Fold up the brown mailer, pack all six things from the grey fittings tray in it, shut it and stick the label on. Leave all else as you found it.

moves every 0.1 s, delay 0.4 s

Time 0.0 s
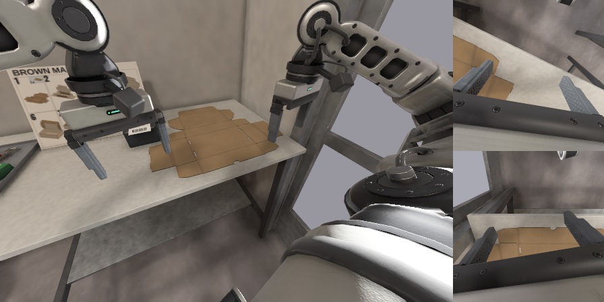C538 R542552341500600500421500439110e603527315 L458552312500600500421500439110e413509257 E462538

hold
E509499
E533498
E566496
E599495
E623493
E634492
E630493
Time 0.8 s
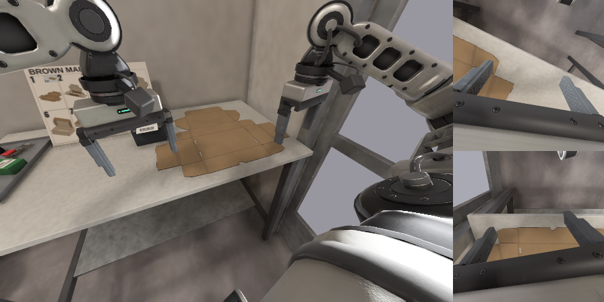C538 R554552335500600500415500448110e611527303 L467552317500600500415500448110e416509266 E468538

E611494
E579496
hold
hold
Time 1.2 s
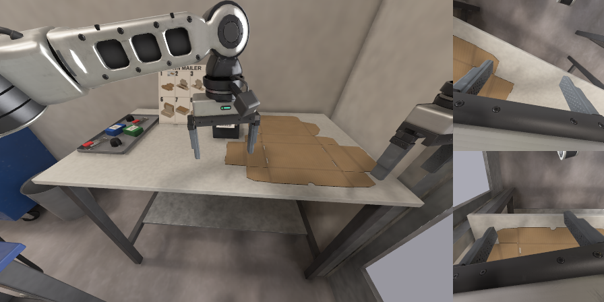C536 R599553294500600500400500499110e632528237 L514553323500600500400500499110e445510305 E499536

hold
hold
hold
hold
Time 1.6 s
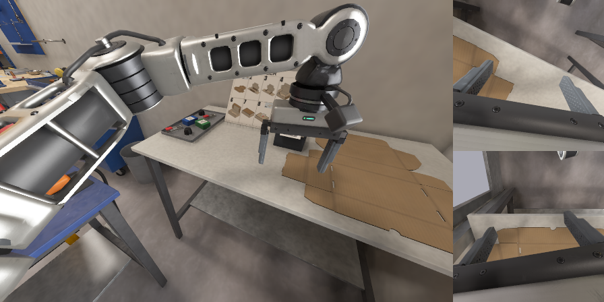C535 R612553266500600500403500526110e628528202 L538553316500600500403500526110e467510318 E515535

hold
B500500503
B500500512
B500500526
B500500540
R499500501 L499500501 B500500552
B500500562
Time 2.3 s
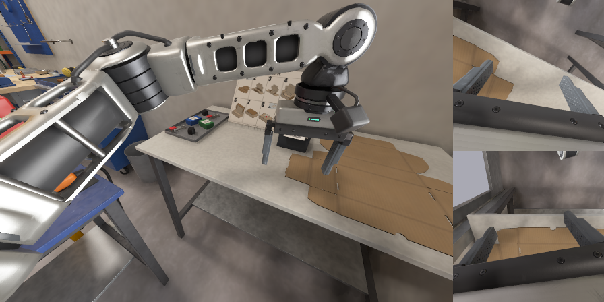C535 R612553265500600500404500526110e628528202 L539553316500600500404500526110e467510318 E515535

R500500501 L499500500 B500500570
R500500501 L499500500 B500500574
B500500574
B500500572
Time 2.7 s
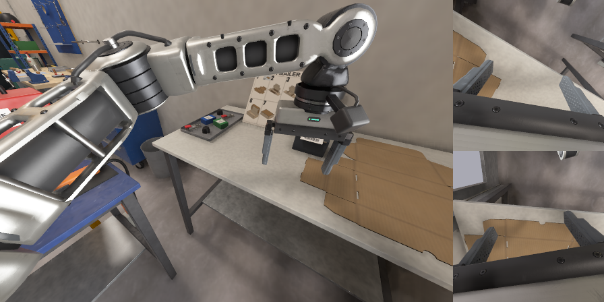C535 R612553265500600500404500526110e629528205 L538553316500600500404500526110e465510317 E515535

B500500567
B500500559
B500500548
R500500499 B500500536
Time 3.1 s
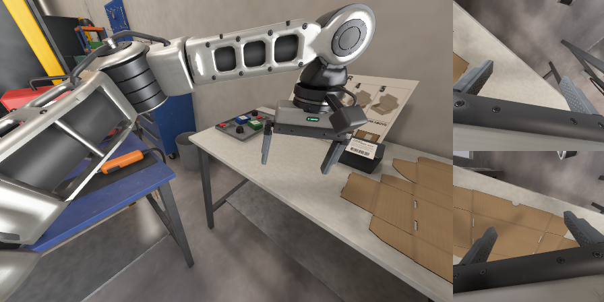C535 R612553265500600500404500526110e629529206 L538553316500600500404500526110e465510317 E515535

L501500499 B500500522
B502500508
R501500499 B512500500
B528500499
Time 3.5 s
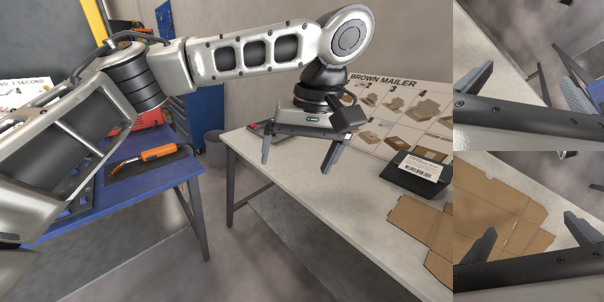C535 R612553265500600500404500526110e629529203 L538553316500600500404500526110e466510317 E515535

B542500500
L501502503 B548500500
B543500500
B530500500
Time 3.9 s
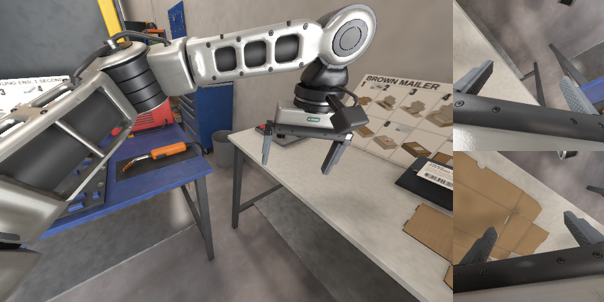C535 R612553265500600500404500526110e629528204 L538552316500600500404500526110e468510321 E515535

hold
B501500495
B497500485
B498500474
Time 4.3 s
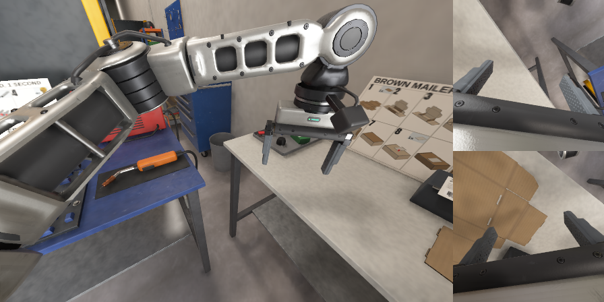C535 R612553265500600500404500526110e628528202 L538553316500600500404500526110e468510318 E515535

L501500501 B500500465
R500500499 B501500456
B501500448
R501500499 L501500499 B500500440
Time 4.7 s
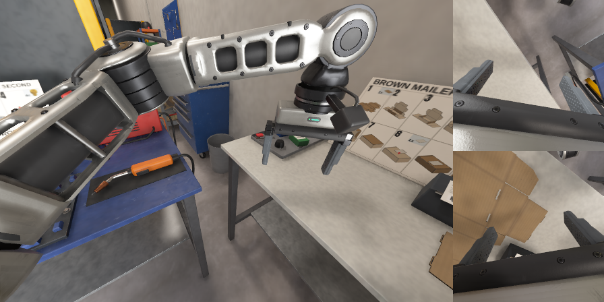C535 R612553265500600500404500526110e628528200 L539553316500600500404500526110e469510318 E515535

B500500434
B500500428
B500500424
R500500499 B500500420
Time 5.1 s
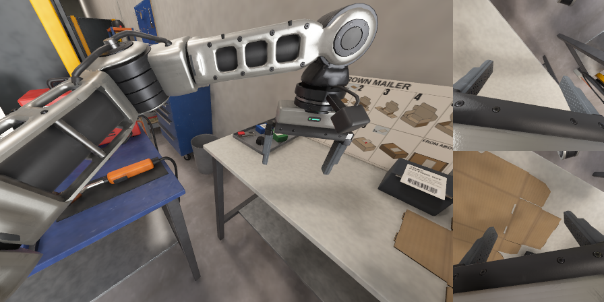C535 R612553265500600500404500526110e627527197 L539553316500600500404500526110e470510318 E515535

B500500419
B500500418
B500500419
B500500421
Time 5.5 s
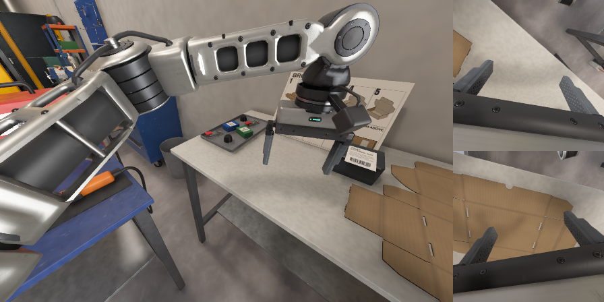C535 R613553265500600500404500526110e627527196 L539553315500600500404500526110e471510319 E515535

B500500424
B500500429
B500500435
B500500441
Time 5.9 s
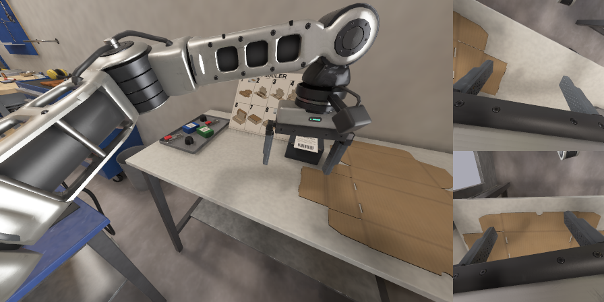C535 R613553264500600500404500526110e627526196 L539553315500600500404500526110e471510319 E515535

R500500501 B500500449
B500500457
B500500467
R499500500 L499500501 B500500476
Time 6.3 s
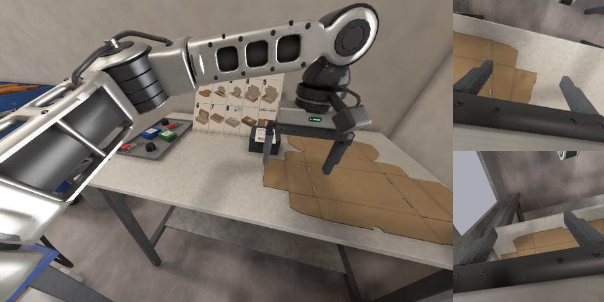C535 R613553264500600500404500526110e627526197 L539553315500600500404500526110e470510318 E515535

B500500486
R499500501
L499500500
hold
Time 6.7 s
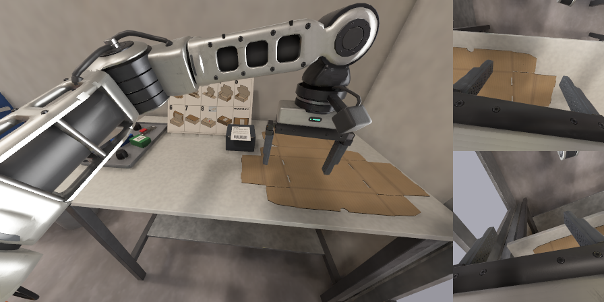C535 R613553265500600500404500526110e628527200 L539553315500600500404500526110e468510318 E515535

hold
hold
R500499500 L500499500
R500493500e500493500 L500493500e500493500
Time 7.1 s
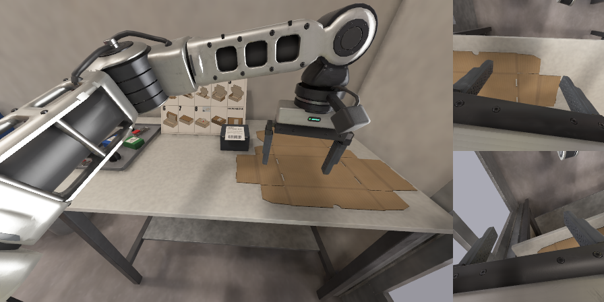C535 R612553265500600500404500526110e628528201 L538553316500600500404500526110e467510318 E515535

R500485500e500484499 L500485500e500485500
R500478500e500481501 L500478500e500479500
R500474500e502485506 L500474500e501477499
R500475501e502484506 L500475500e501477499
R500478500e501481502 L500478500e500478500
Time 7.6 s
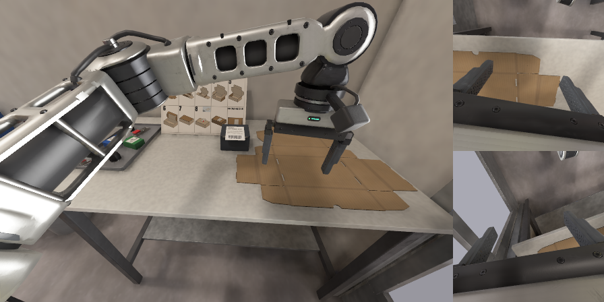C535 R612553265500600500404500526110e628527201 L538552316500600500404500526110e467509318 E515535

R500480500e500479500 L500480500e500479500
R500480500e499477498 L500481500e500480500
R500485500e498473494 L500485500e500482501
R499493500e498480493 L500492500
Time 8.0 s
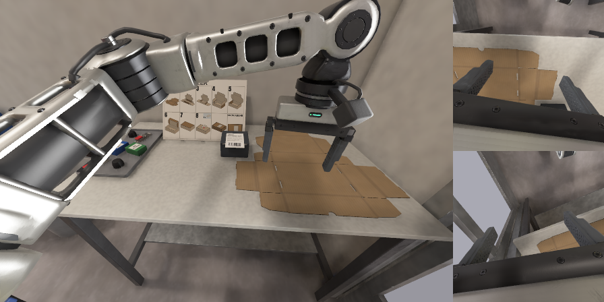C535 R612551265500600500404500526110e629528203 L538551316500600500404500526110e468508317 E515535

R500498500
L500501500
hold
hold
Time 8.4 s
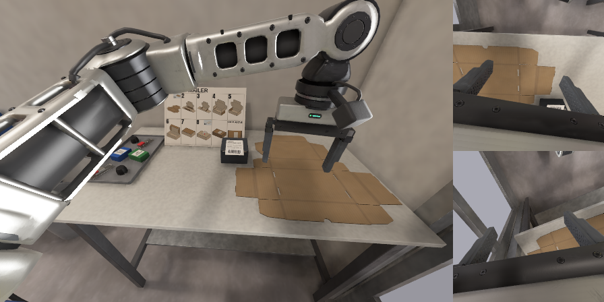C535 R612553265500600500404500526110e628527201 L538552316500600500404500526110e467510318 E515535

E499500
E484508
E455521
E425536
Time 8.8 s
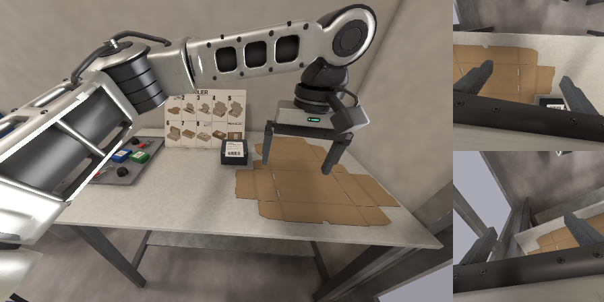C535 R612553265500600500404500526110e628528201 L538553316500600500404500526110e467510318 E515535

E407545
E411543
E437530
hold
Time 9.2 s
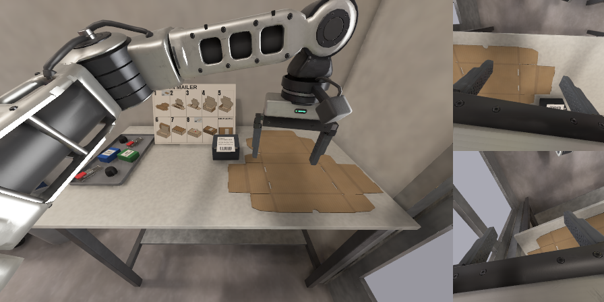C539 R606552281500600500401500512110e631526220 L526552321500600500401500512110e455509313 E507539

hold
hold
hold
hold
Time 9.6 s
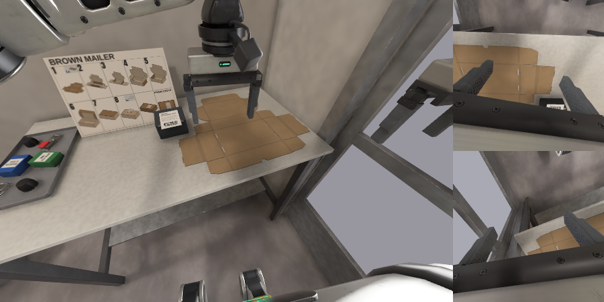C548 R587549312500600500402500481110e629524262 L498549325500600500402500481110e433506296 E489548

hold
R497502502500500500497 L499501501500499499495
R495503504 L498501501499498499500
R494505505 L497502502499497498500
R493506507500499500500e497508511 L497502502499497498495
R489507509500498500500e496506515 L496503502498496497500e497499499
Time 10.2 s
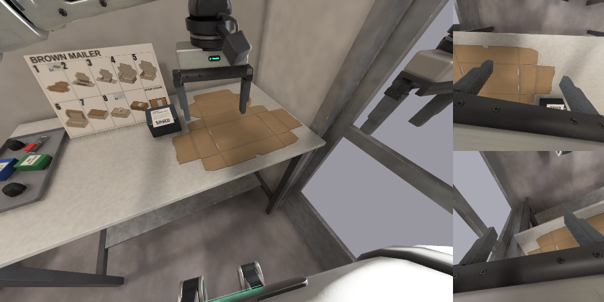C548 R586549314500600500402500480110e628525265 L497549326500600500402500480110e432506295 E488548

R485509512500498500495 L495505503498494496494e491507499
R481510515 L494506504498493495500
R479512517500498500497 L493506504497492494495
R480515517500498500500 L493506504497491494500
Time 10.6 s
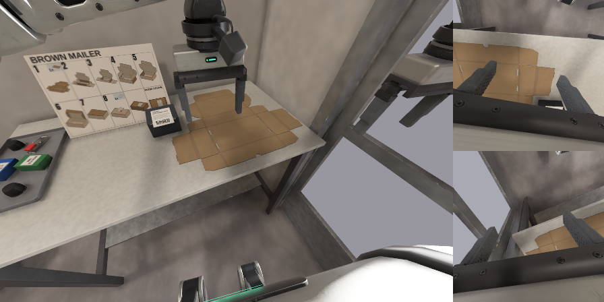C548 R583552316500600500402500479107e627530270 L496551326503600499403502476100e430508295 E488548

R480514519500498500500e488506523 L493506504497491494495
R478515520500498500500e489501521 L492507505496491493500
R477516520501498500495 L491508505496490492494
R476517520501498500500e485504522 L491508505496489492500
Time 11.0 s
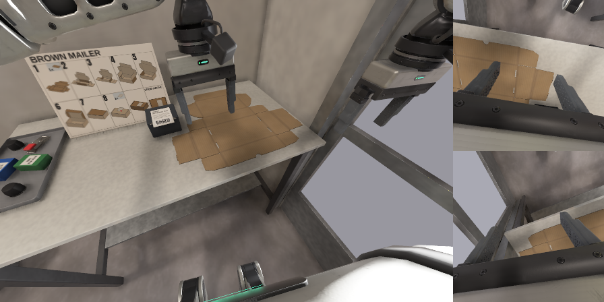C548 R575556323500600500403500476099e623534281 L493552328511599495407509465089e425511295 E488548

R475517520500498500497e484501522 L491507505496488492495
R474518520500498500500 L491508505496487492500
R474518521501498500500e482505521 L491508505495487491495
R474518520501497501500 L491508505495487491500
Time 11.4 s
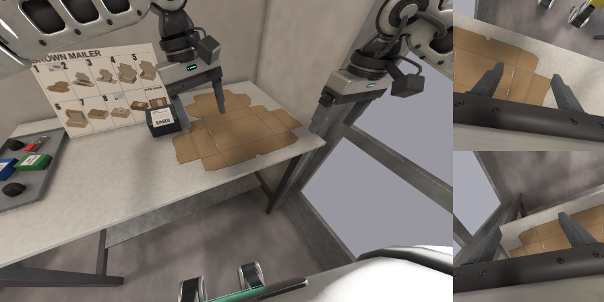C548 R566563331500600500404500474094e617535291 L490555330522597492414516451078e418516293 E488548

R475517519500497501495 L490509505495487491495
R476517520500498500500 L490508505495486490500
R476517521501498500497 L490508506495486490495
R476517520501498500500 L490509506495486490500
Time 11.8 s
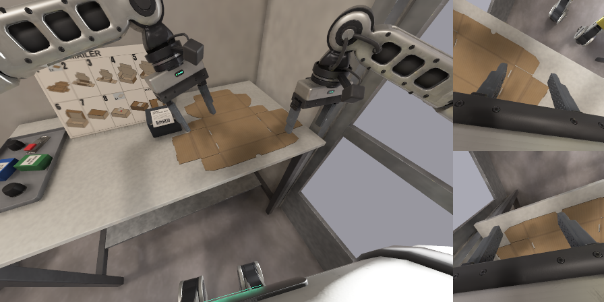C548 R555571340501600500404500471091e609537300 L486559332536593491428522435068e411522291 E488548

R476516519500498500500 L491509506495486490494
R477515519500498500500 L490509506495485490500
R478514518501498500495 L489509506495485490495
R479513516501498500500 L489509506495486490500e485511486
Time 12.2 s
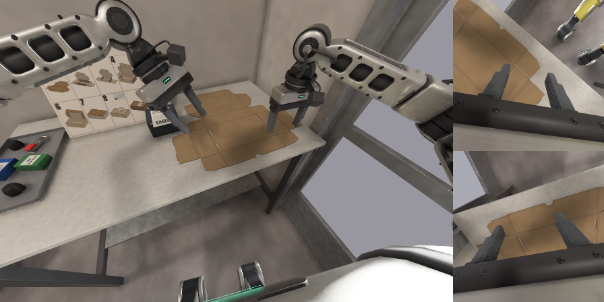C548 R544578349500600500406500467083e599540308 L482562335550586493446525420058e404528287 E488548

R481512515500498500497 L490509506495486490495
R483512514500498500500 L491509506495486491500
R485511513 L491509505495487491494
R487508512501499501500 L491507505496487491500
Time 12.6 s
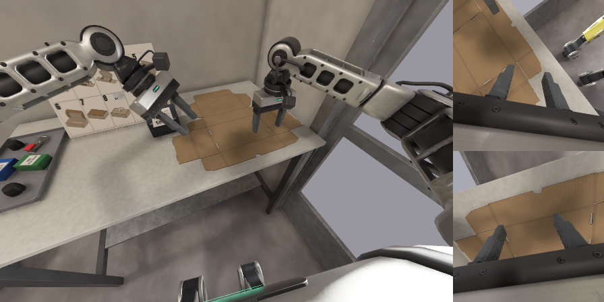C548 R535584357501600500407500465078e589543314 L477566337563577500469525408047e397534281 E488548

R490506510501499501495 L491507505496487491495
R492505507 L491507505496488491500
R494504505 L491508505496489492495
L492507505496489493500
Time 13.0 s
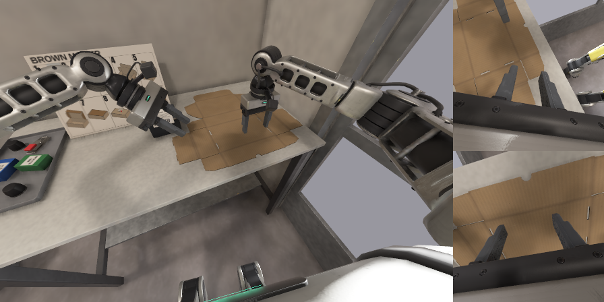C548 R528590362500600500407500462075e581544317 L473570340573568508491521403036e392540275 E488548

L493507505496490493495
L492507504497491493500
L492507504497491494494
L493506503497492495500
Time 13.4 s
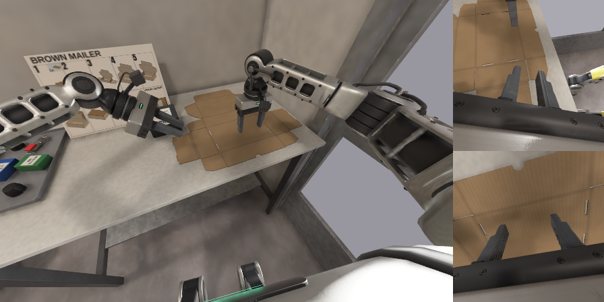C548 R525592365500600500408500462070e578545318 L469574342578560517511515402026e389544270 E488548

L494505504498493495495
L494504503498493495500
L495504503498494496497
L496504502498495497500
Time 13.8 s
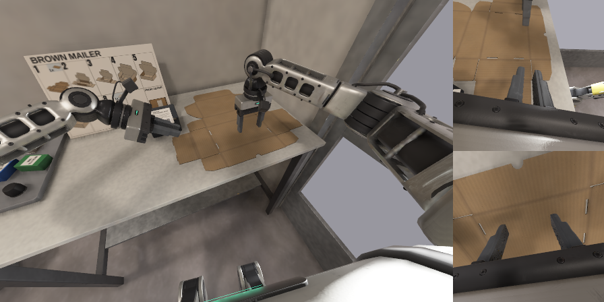C548 R525592365500600500408500462070e579545318 L466576344581553525525508404015e387547266 E488548

L497503502498496497495
L497502502499497497500
L497502502499498498500
hold
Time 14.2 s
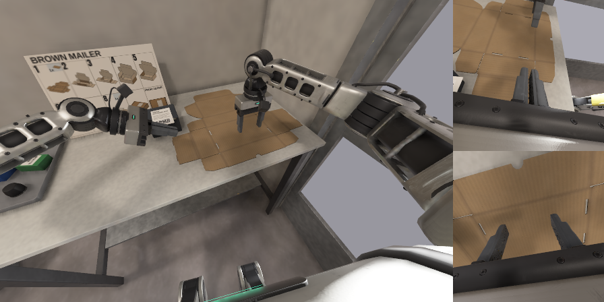C548 R525592365500600500408500462070e579545318 L464578345581549531534503406004e386549264 E488548

L500500500500499500500
hold
hold
R499503500
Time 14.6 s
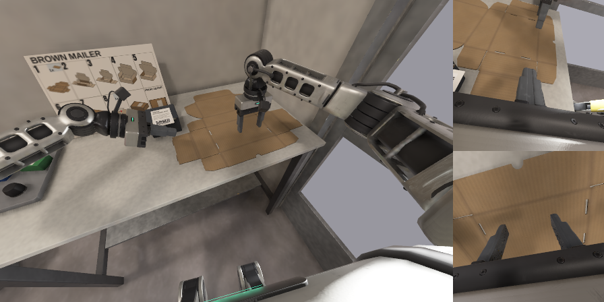C548 R525592365500600500408500462070e579545318 L463579346582547534538500408000e385550263 E488548

R499507500
R500510500
R500511501
R499512501
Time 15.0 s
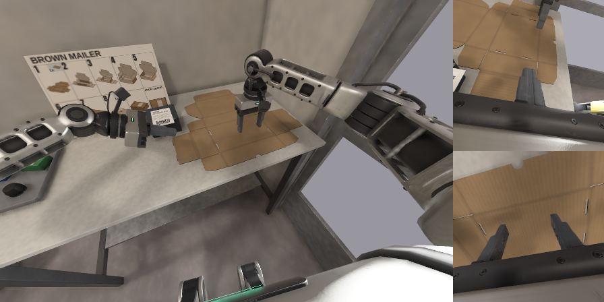C548 R525592365500600500408500462070e578545318 L463579346581547534539500408000e385550262 E488548

R499513500
R500514499
R500514500
R500514500
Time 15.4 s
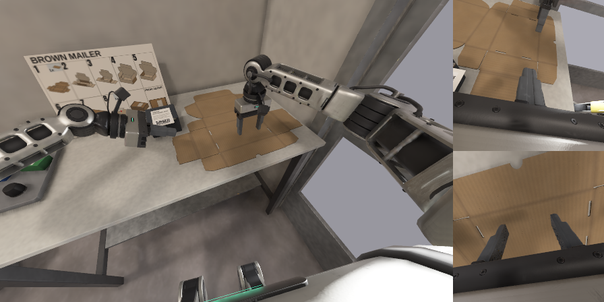C548 R524596366500600500408500462070e578547317 L463579346581547534539500408000e385550262 E488548

R499513500
R499511500
R500510500
R501508500
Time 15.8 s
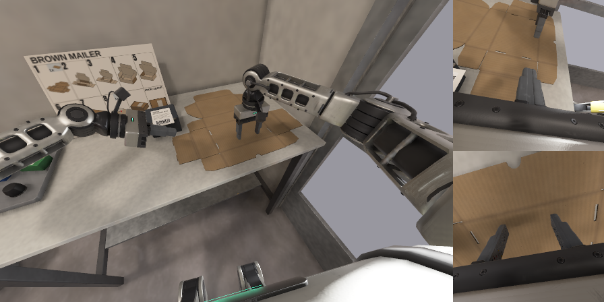C548 R524602366500600500408500462070e578549317 L463579346581547534539500408000e385550262 E488548

R500506500
R500503500
hold
hold
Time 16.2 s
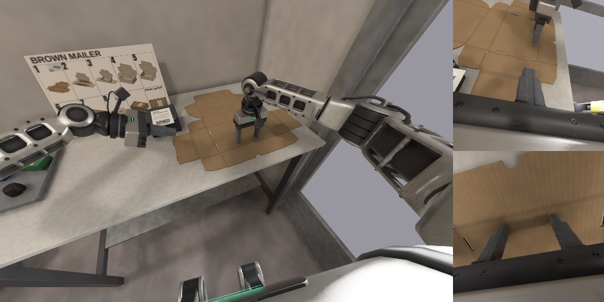C548 R524607365500600500408500462070e577551316 L463579346581547534539500408000e385550262 E488548

R500502500
hold
R500503500
R500504500
R501504499
R501504497
R503504493
R505504489
R506504486
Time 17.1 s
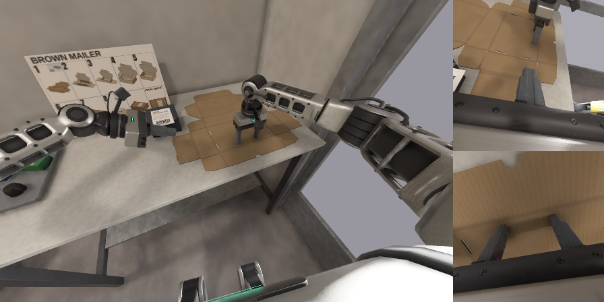C548 R524608366500600501408500462070e577551317 L463579346581547534539500408000e385550263 E488548

R507503484
R509503482
R509504481499500499500
R509504480
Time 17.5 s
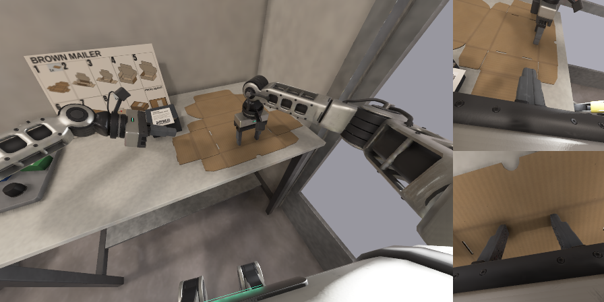C548 R525607363499600501408500462070e581551315 L463579346581547534539500408000e385550263 E488548

R510504480
R511504479
R510504478
R509504479
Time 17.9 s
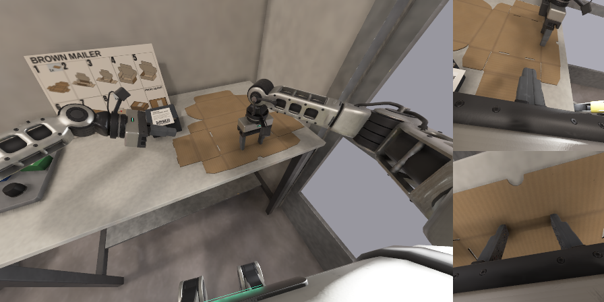C548 R528607356500600501408500462070e587552312 L463579346581547534539500408000e385550263 E488548

R509504479
R509504480
R508504480
R508504482
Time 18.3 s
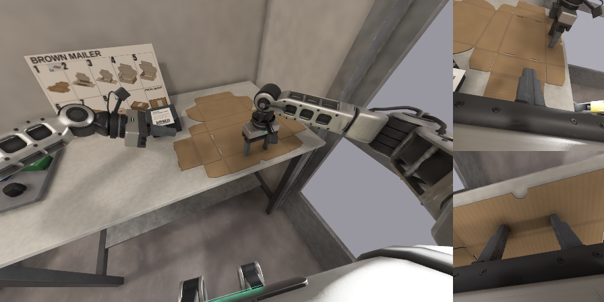C548 R532607348500600501408500462070e594552309 L463579346581547534539500408000e385550263 E488548

R507504484
R505504487
R504504490
R503504493
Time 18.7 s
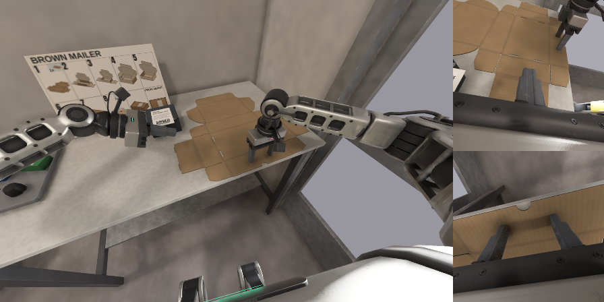C548 R535607341500600501408500462070e599552305 L463579346581547534539500408000e385550263 E488548

hold
hold
hold
R501501499
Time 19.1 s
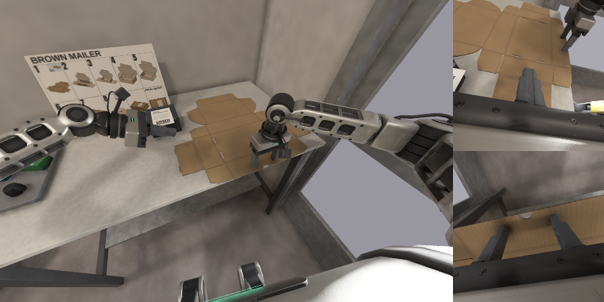C548 R536607337500600501408500462070e601551304 L463579346581547534539500408000e385550263 E488548

R501497499
R500494501
R498492504
R496495508
R495497512
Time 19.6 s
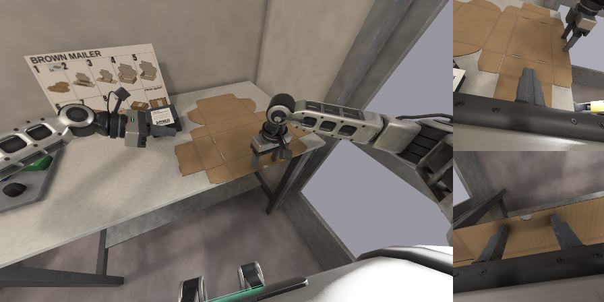C548 R536607336500600500408500462070e601551304 L463579346581547534539500408000e385550262 E488548

R493498518
R491499523
R489500525
R489500524
